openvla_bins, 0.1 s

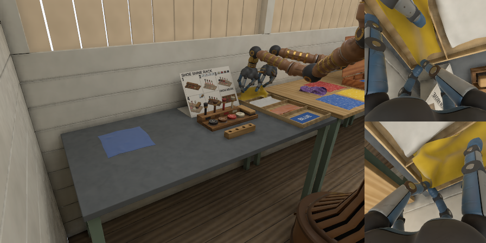R 650 -281 1889, -9 82 57, -71 -45 54, 0, tips 0 3 175, 123 0 175, 1 22 175, -123 0 175. L 475 -243 1786, -9 82 57, 77 42 -49, 0, tips 0 -4 177, 128 0 172, -1 -24 175, -35 0 179. Base. Camera 640, -1 -91 -42

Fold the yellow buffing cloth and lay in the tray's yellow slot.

127 130 131 129 127 129 0 128 128 128 128 128 128 128 128 128 128 128 128 127 129 131 129 128 129 1 128 128 128 128 128 128 128 128 128 128 128 128 128 128 128
